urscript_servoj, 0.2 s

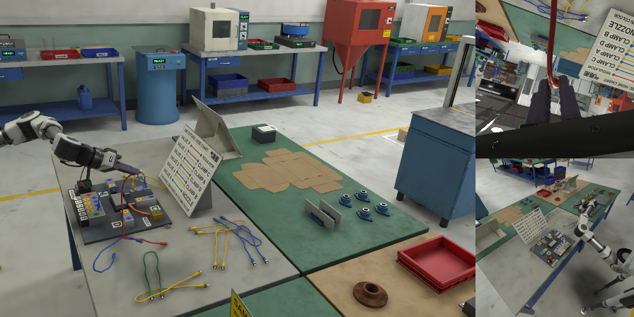R joints -12 109 87 87 -49 -85 65, 894 -279 357, 86 9 -49, -35 81 -47, 13. Torso joints 632. Base. Camera 759 -1545 1003, 34 84 -43, 93 -35 5
servoj([-0.2175, 1.9000, 1.5139, 1.5150, -0.8542, -1.4810, 1.1383])
rq_move(226)
set_torso([0.632])
set_base([0.000, 0.000, 0.0000])

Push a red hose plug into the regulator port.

servoj([-0.2297, 1.9188, 1.4011, 1.5287, -0.8440, -1.5713, 1.0431])
rq_move(254)
